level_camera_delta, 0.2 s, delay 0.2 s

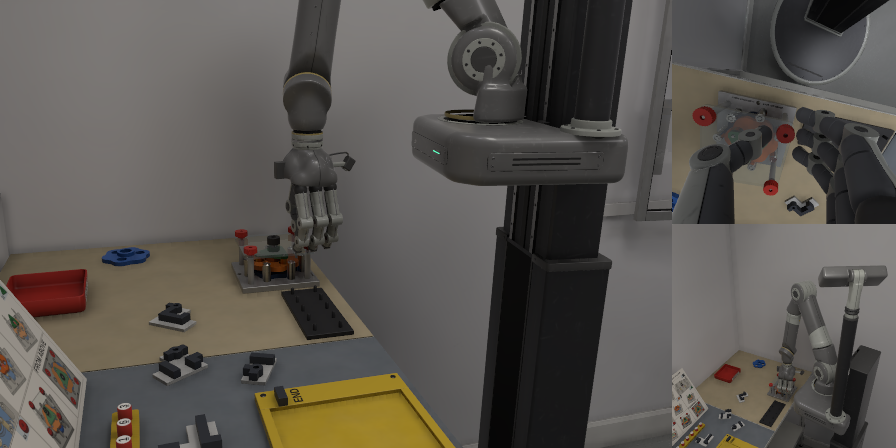R -50 370 1190, 0 100 0, 45 0 -89, 32, tips 0 -28 175, 30 24 177, 0 27 178, -30 24 177. Base. Camera 467, 0 28 96, 100 -2 0

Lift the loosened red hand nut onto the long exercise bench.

R501500500500603500499t500499500i500501500m500499500r500501501 B500500500
